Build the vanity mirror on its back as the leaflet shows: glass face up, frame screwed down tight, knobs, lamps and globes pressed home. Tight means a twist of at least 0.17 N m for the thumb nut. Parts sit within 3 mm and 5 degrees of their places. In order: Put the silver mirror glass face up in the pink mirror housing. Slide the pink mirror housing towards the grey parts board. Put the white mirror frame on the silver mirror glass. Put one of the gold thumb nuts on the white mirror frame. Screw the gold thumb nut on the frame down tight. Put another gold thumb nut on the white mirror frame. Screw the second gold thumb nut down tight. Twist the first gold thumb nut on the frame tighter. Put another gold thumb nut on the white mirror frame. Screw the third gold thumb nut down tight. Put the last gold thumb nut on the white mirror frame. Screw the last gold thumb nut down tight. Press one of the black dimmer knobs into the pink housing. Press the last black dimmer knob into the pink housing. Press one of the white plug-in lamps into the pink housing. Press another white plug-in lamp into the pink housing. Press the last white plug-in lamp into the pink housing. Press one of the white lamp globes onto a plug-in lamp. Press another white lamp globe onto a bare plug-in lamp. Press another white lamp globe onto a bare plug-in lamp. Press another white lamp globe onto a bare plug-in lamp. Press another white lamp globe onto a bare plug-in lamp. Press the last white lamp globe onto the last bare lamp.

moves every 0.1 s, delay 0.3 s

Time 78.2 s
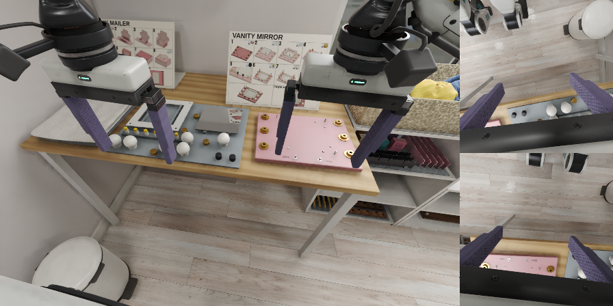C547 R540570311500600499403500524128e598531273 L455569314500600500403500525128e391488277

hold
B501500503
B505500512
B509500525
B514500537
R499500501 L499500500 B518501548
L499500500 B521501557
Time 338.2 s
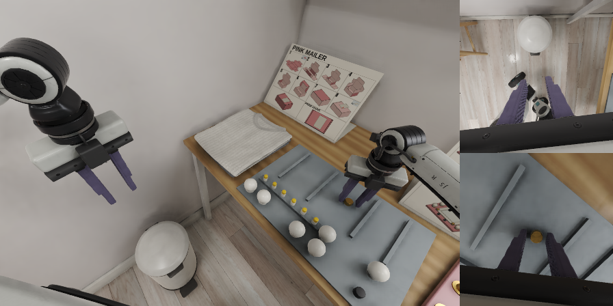C547 R595643328500600501592500460038e607572254 L440593308499600500571500571035e372532278

hold
R500500500500500500462
hold
hold
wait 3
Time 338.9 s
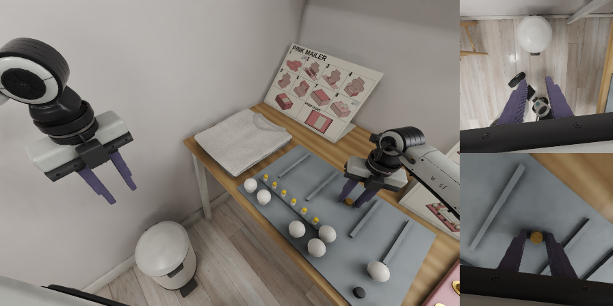C547 R595643328500600501592500460038e607573254 L440593308499600500571500571035e372532278

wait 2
R500493500
R500485500
R500476500
R500471500
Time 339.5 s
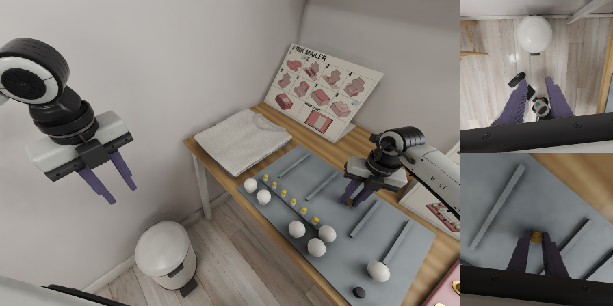C547 R595643328500600501592500460022e607572254 L440593308499600500571500571035e372532278

R504472497499497500500
R508478494499493500500
R510487491500488501500
R512493490500484500500
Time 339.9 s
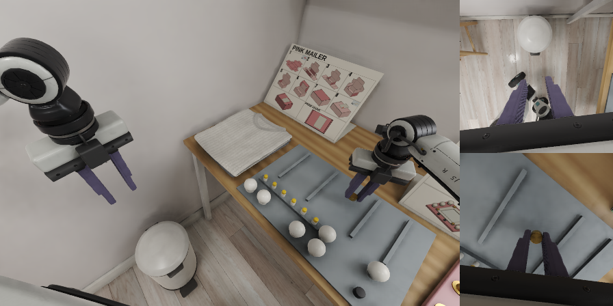C547 R596632328500600501592500460022e610568254 L440593308499600500571500571035e372532278

R514497488500482500500
R515499488499482500500
R515500487499482500500
R515500487500482500500
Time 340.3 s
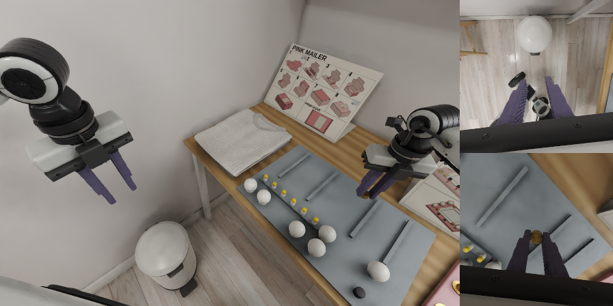C547 R600627324500600501598500480022e615565249 L440593308500600500571500571035e372532278

R515500487500482500500
R515500486500482500500
R515500486500482500500
R515500487499482500500
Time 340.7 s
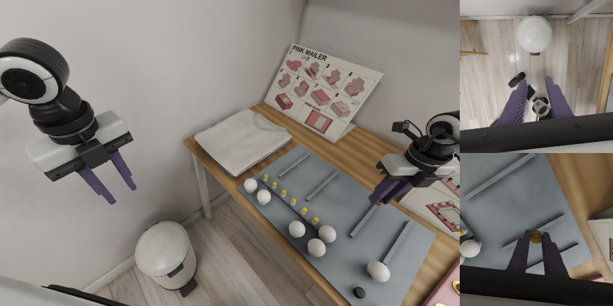C547 R607627318500600501600500508022e619564243 L440593308500600500571500571035e372532278

R515500487499482500500
R516500488500482500500
R516499487500482501500
R515499487500482501500
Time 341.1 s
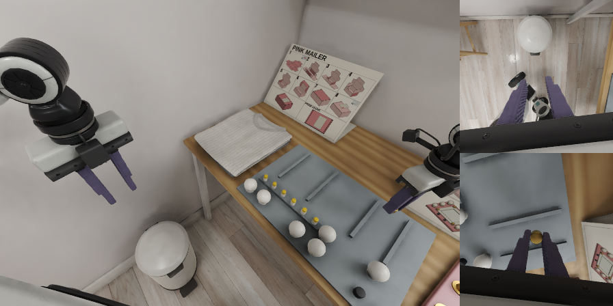C547 R613627313500600500595500532022e622562238 L440593308500600500571500571035e372532278

R515500487500482500500
R515500487500482500500
R515500487500482500500
R515499487500482500500
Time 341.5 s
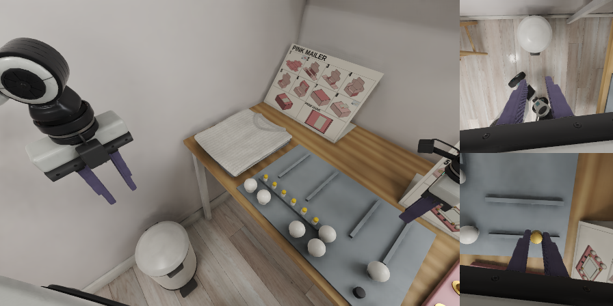C547 R620626306499600501580500560022e626559230 L440593308500600500571500571035e372532278

R514499487500482500500
R514500487500482500500
R515500487500482500500
R516500487500482500500
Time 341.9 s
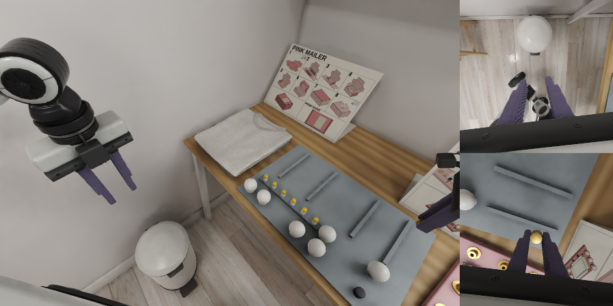C547 R627626300499600500560500580022e629556224 L440593308500600500571500571035e372532278

R516500487500482499500
R515499487500482499500
R515499487499482500500
R515499487499482500500
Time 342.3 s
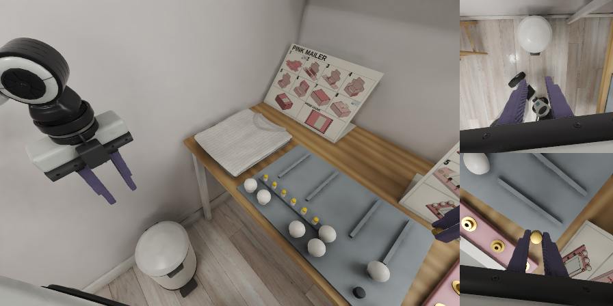C547 R634626294499600500535500594022e630554218 L440593308500600500571500571035e372532278

R515500487500482500500
R515500487500482500500
R515500488500482500500
R516500488500482500500
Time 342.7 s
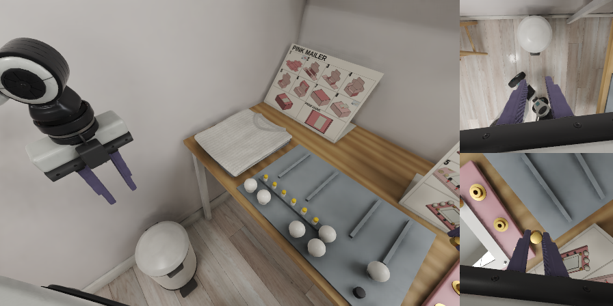C547 R639626289500600500512500599022e631552215 L440593308500600500571500571035e372532278

R515499487500482500500
R515499487500482500500
R515500487500482500500
R515500486500482500500
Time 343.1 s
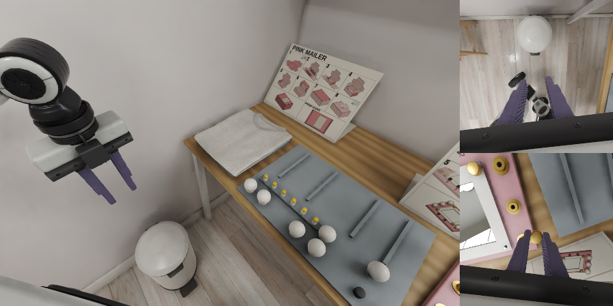C547 R647626283499600500480500598022e632549209 L440593308500600500571500571035e372532278

R515499487500482500500
R515499487500482499500
R514500488500482499500
R514500488499482500500
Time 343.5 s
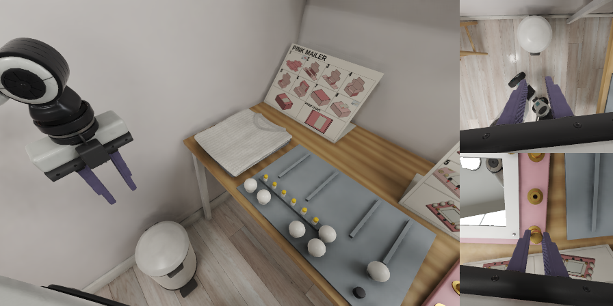C547 R654626276499600500454500589022e632546205 L440593308500600500571500571035e372532278

R513501489499484500500
R511503491500487500500
R507506494500492500500
R503508497
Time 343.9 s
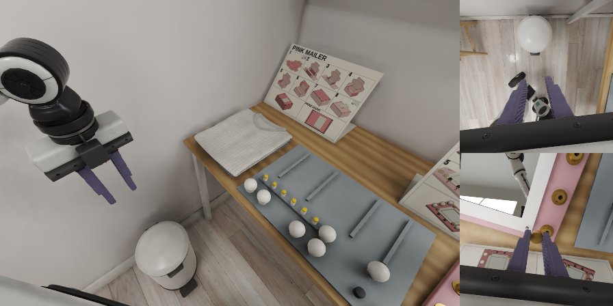C547 R660626271500600499431500573022e632544203 L440593308500600500571500571035e372532278

R501506499
hold
hold
hold
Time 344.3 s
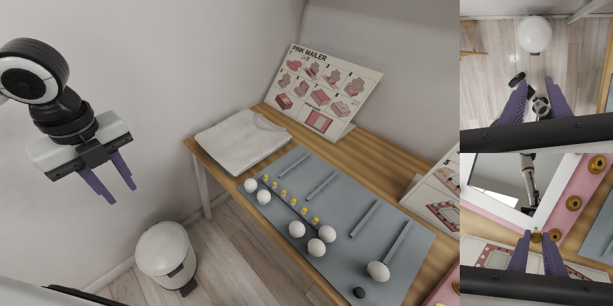C547 R663628269500600499424500565022e632545202 L440593308499600500571500571035e372532278

R500502500500498500500
R500505500500496500500
R500510500500495500500
R500512500500494500500
R500512500500495500500
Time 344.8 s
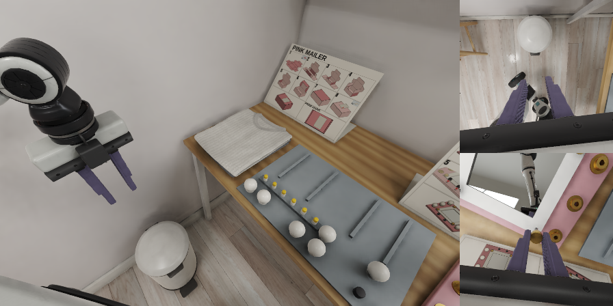C547 R663629269500600499424500565022e632545202 L440593308499600500571500571035e372532278

R500510500500497500500
R500507500
R500506500
R500506500
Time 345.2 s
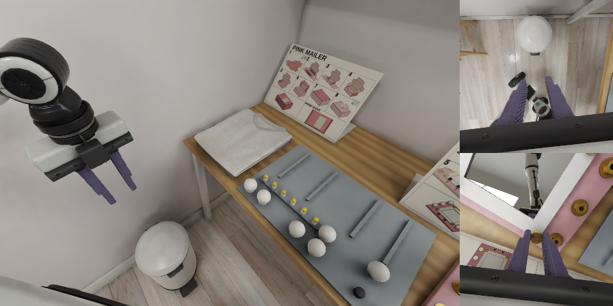C547 R663634269500600499418500558022e632547204 L440593308499600500571500571035e372532278

R500505500
R500504500
R500503500501499500500
hold
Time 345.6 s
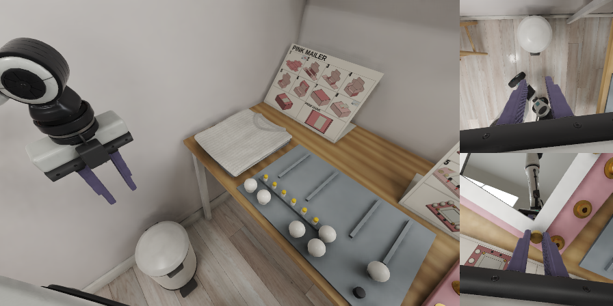C547 R663637269500600499418500558022e632548204 L440593308499600500571500571035e372532278

R500502500500500500500
hold
hold
R500502500500523500500
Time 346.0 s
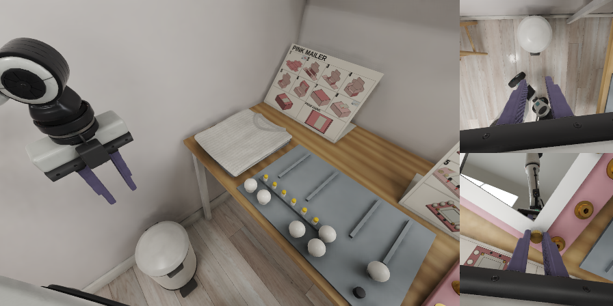C547 R663638269500600500418500557022e632548204 L440593308500600500571500571035e372532278

R500502500500546500500
R500502500500554500500
R500501500500555500500
R500501500500555500500
R500501500500555500500
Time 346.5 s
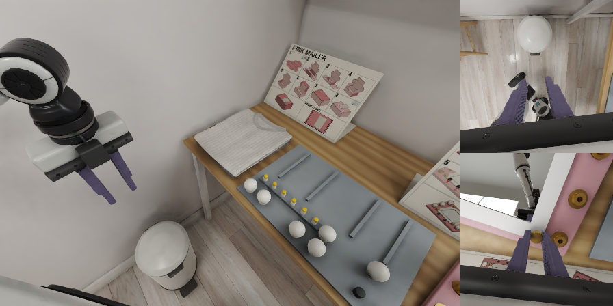C547 R663638269500600500442500581022e632548204 L440593308500600500571500571035e372532278

R500501500500554500500
R500501500500554500500
R500501500500554500500
R500501501500554500500
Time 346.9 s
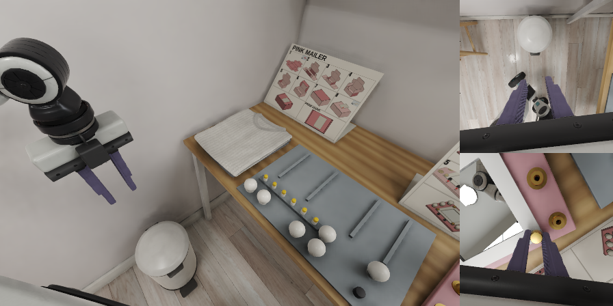C547 R663638269500600500522500598022e632548204 L440593308500600500571500571035e372532278

R500501500501554500500
R500501500501554500500
R500501500500555500500
R500501500500555500500
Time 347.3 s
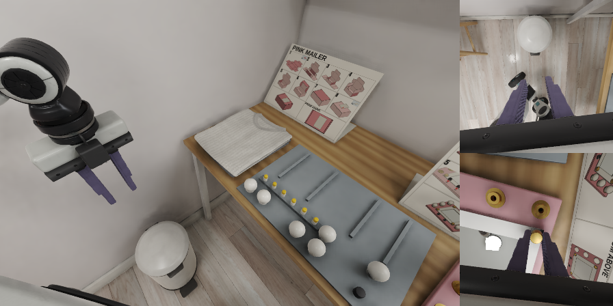C547 R663638269500600500591500541022e632548204 L440593308500600500571500571035e372532278

R500501500500554500500
R500501500500554500500
R500501500500554500500
R500501500500554500500
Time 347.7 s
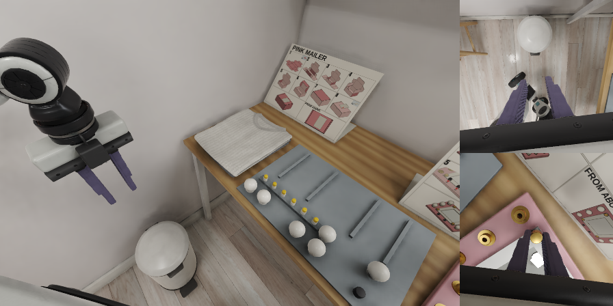C547 R663638269500600501595500469022e632548204 L440593308500600500571500571035e372532278

R500501500500555500500
R500501500500555500500
R500501500500554500500
R500501500500554500500
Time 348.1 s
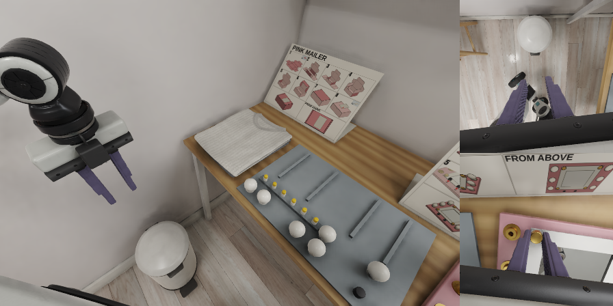C547 R663638269501600500532500405022e632549204 L440593308500600500571500571035e372532278

R500501500500554500500
R500501500500554500500e501497501
R500501500500554500500
R500501500500554500500
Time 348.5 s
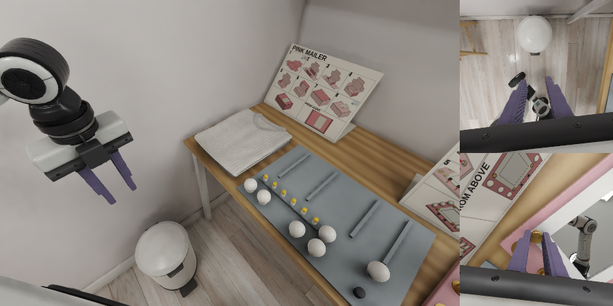C547 R663638269501600500451500413022e632549204 L440593308500600500571500571035e372532278

R500501501500555500500
R500501501500551500500
R500500501501531500500
hold
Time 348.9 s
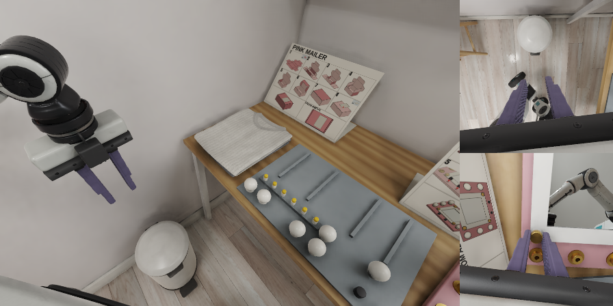C547 R663637269500600499403500477022e632548204 L440593308500600500571500571035e372532278

R500500500500502500500
hold
hold
R500500501500499500514
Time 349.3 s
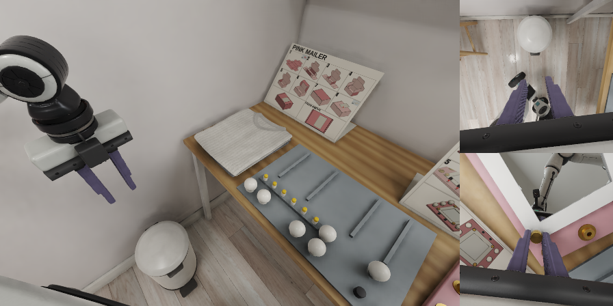C547 R663637269500600500401500515022e632548204 L440593308499600500571500571035e372532278

R500500501500500500512
R500500501500500500500
hold
R500501500500496500500
R500500499500477500500
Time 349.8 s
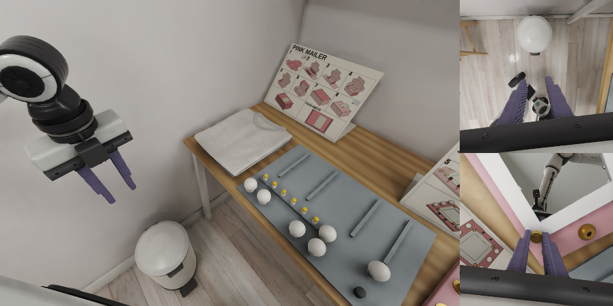C547 R663637269500600499401500515036e632548204 L440593308499600500571500571035e372532278

R500500499500457500500
R500500499500448500500
R500500500500446500500
R500500500500445500500
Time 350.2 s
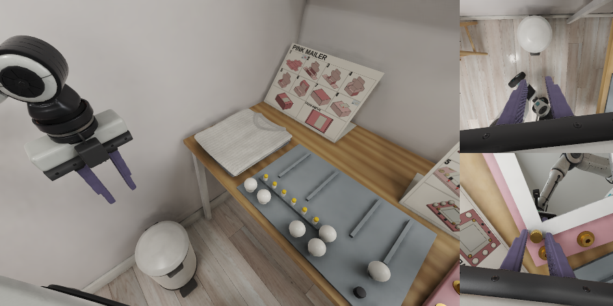C547 R663637269500600500402500481034e632548204 L440593308499600500571500571035e372532278

R500500500500445500500
R500500500500446500500
R500500500500446500500
R500501499500446500500
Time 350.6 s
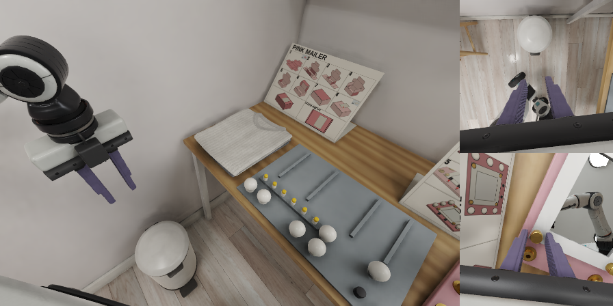C547 R663637269500600500440500420034e632548204 L440593308499600500571500571035e372532278

R500501499500446500500
R500500500501446500500
R501500500501446500500
R501500500500446500500
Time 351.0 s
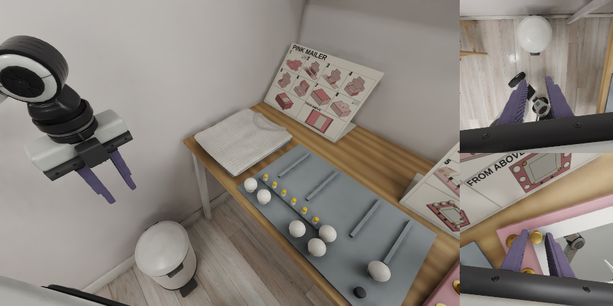C547 R663638269500600500518500402034e632548204 L440593308499600500571500571035e372532278

R500500500500446500500
R500500501500445500500
R500500500500445500500
R500500500500446500500
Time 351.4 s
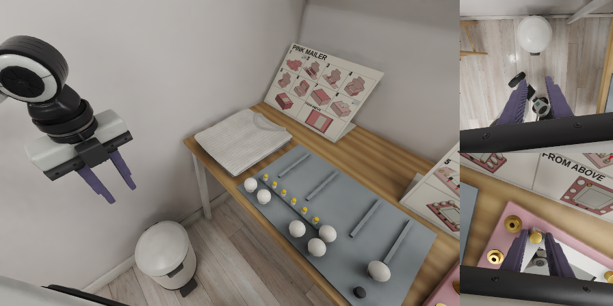C547 R663638269500600501590500456034e632548204 L440593308499600500571500571035e372532278

R500500500500446500500
R500500501500446500500
R500500501500446500500
R500500500500446500500
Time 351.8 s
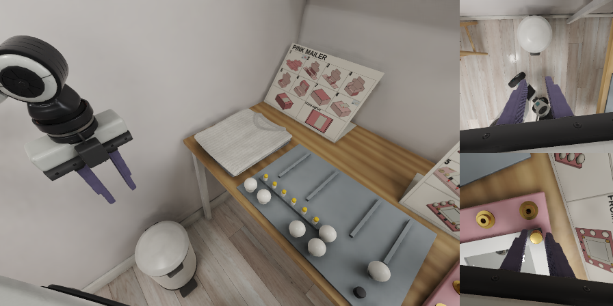C547 R663637269500600500593500537034e632548204 L440593308499600500571500571035e372532278

R500500500500446500500e500496500
R500500500500446500500
R500500500500446500500
R500500500500446500500
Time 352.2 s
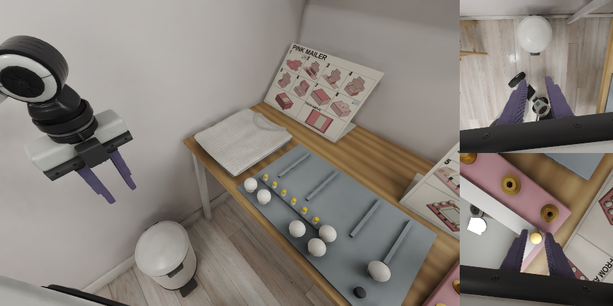C547 R663638269499600500545500590034e632548204 L440593308499600500571500571035e372532278

R500500500500445500500
R500500499500445500500
R500500500500450500500
R500500500500469500500
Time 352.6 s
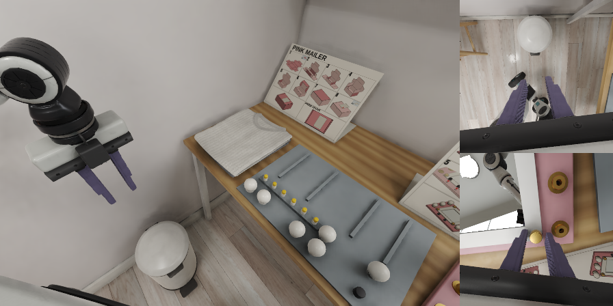C547 R663638269500600500464500593034e632548204 L440593308499600500571500571035e372532278

hold
hold
hold
R500500500500500500466
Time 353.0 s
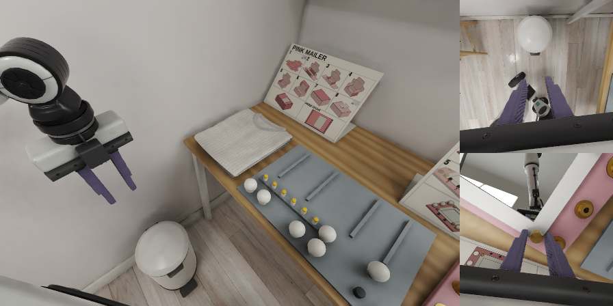C547 R663638269500600500418500557034e632548204 L440593308499600500571500571035e372532278

hold
hold
hold
hold
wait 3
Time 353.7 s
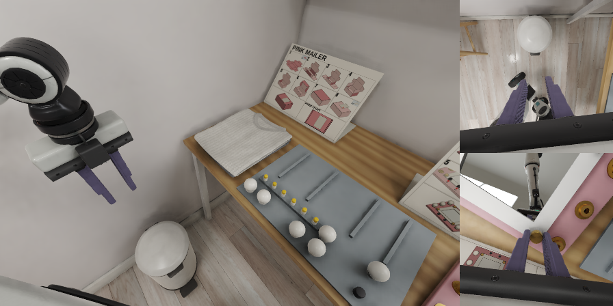C547 R663638269500600500418500557023e632548204 L440593308499600500571500571035e372532278

R500500500500523500500
R500500500500546500500
R500500500500554500500
R500500500500554500500
R500500500500554500500
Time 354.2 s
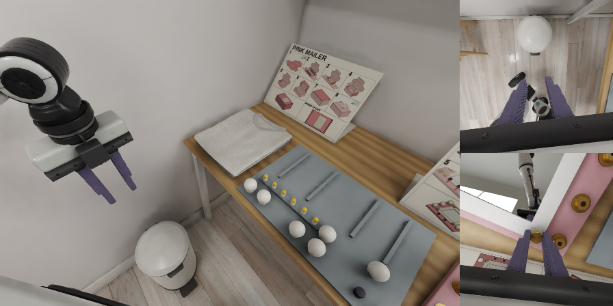C547 R663638269500600500434500575023e632548204 L440593308499600500571500571035e372532278

R500500501500554500500
R500500501500554500500
R500500501500555500500
R500500501500555501500
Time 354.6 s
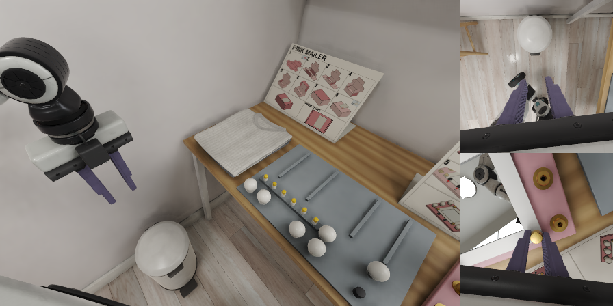C547 R663638269500600500511500599023e632548204 L440593308499600500571500571035e372532278

R500500501500554501500
R500500501500554500500
R500500501500554500500
R500500501500554500500
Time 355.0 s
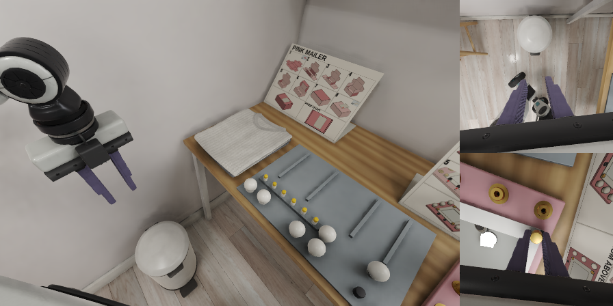C547 R663638269500600501587500550023e632549204 L440593308500600500571500571035e372532278

R501500501500554500500
R501500501500554500500
R501500501500555500500
R501500501500555500500e500496500
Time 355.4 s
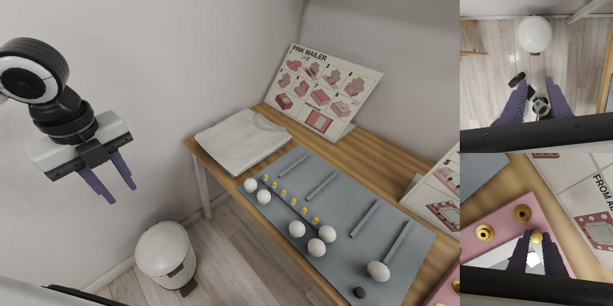C547 R663638269500600500598500480023e632549204 L440593308499600500571500571035e372532278

R501500501500554500500
R501500500500554500500
R501500500500554499500
R501500500500555499500
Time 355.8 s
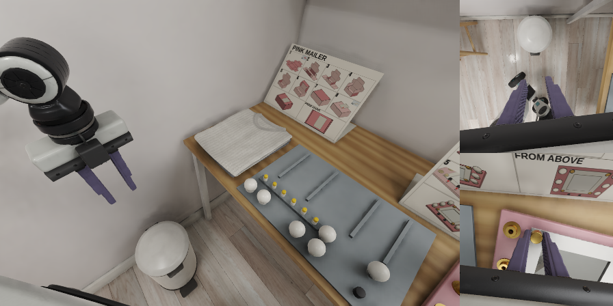C547 R663638269500600500551500414023e632549204 L440593308500600500571500571035e372532278

R501500500500555499500
R501500500500554500500
R501500500500554500500
R501500500500554500500
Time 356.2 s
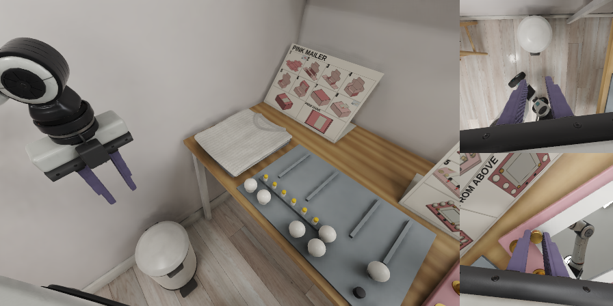C547 R663638269500600500460500408023e632548204 L440593308500600500571500571035e372532278

R501500500500554500500
R501500500500555500500
R501500500500551500500
R500500500500531500500
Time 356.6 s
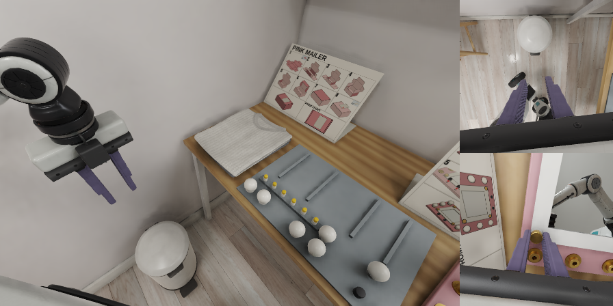C547 R663638269500600500410500457023e632548204 L440593308500600500571500571035e372532278

hold
R500500500500502500500
hold
hold
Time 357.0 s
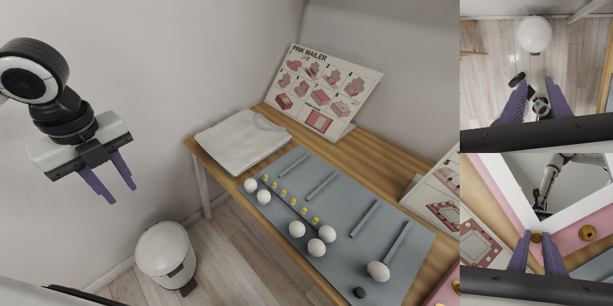C547 R663638269500600500401500515023e632549204 L440593308499600500571500571035e372532278

R500500500500499500514
R500500500500499500511
hold
hold
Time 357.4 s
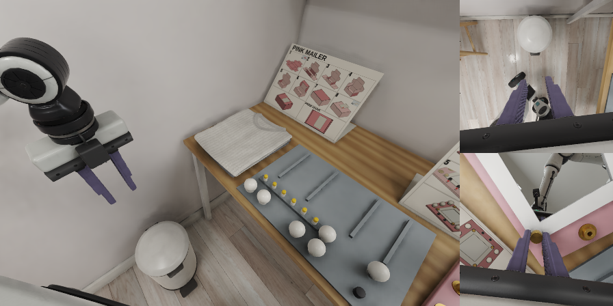C547 R663638269500600500401500515023e632549204 L440593308499600500571500571035e372532278

hold
hold
R500500500500497500500
R500500500500477500500
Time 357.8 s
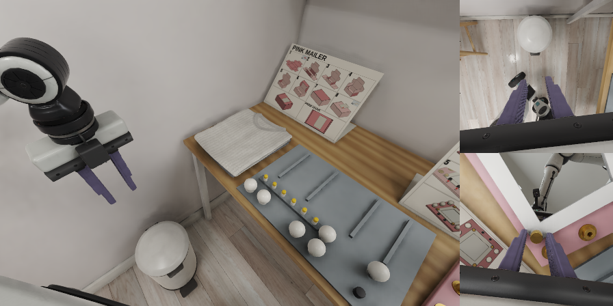C547 R663638269500600500401500515035e632549204 L440593308499600500571500571035e372532278

R500500500500456500500
R500500500500448500500
R500500500500446500500
R500501499500446500500
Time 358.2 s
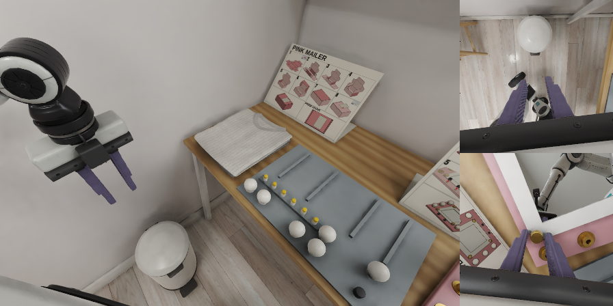C547 R663638269500600500402500481034e632549204 L440593308499600500571500571035e372532278

R500501499500446499500
R500500500500446499500
R500499500500445500500
R500500501500445500500
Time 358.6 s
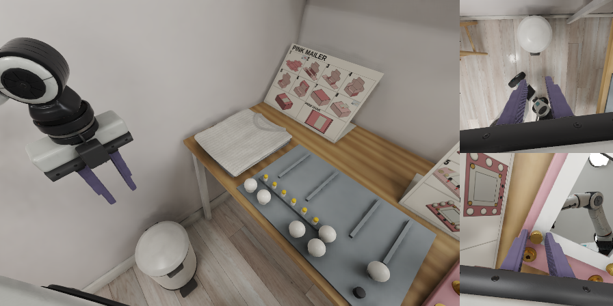C547 R663638269500600500439500421034e632549204 L440593308499600500571500571035e372532278

R500500500500446500500
R500500500500446500500
R500500500500446500500
R500500500500446500500
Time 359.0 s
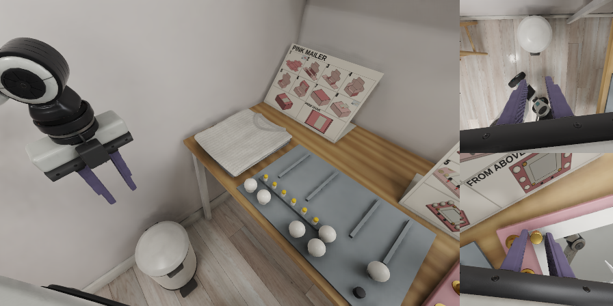C547 R663638269500600500528500404034e632549204 L440593308499600500571500571035e372532278

R500500500500446500500
R501500500500446500500
R501500500500446500500
R500500500500446500500
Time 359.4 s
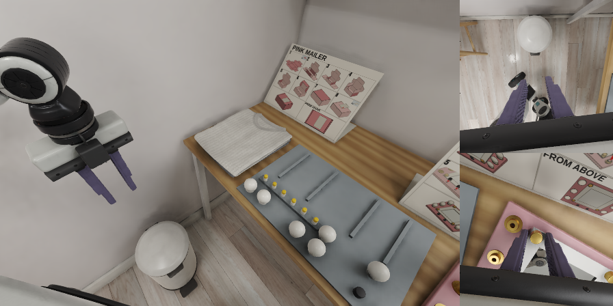C547 R663638269500600500590500456034e632549204 L440593308499600500571500571035e372532278

R500500500500446500500
R500500500500445500500
R500500500500445500500e501496501
R500500500500446500500
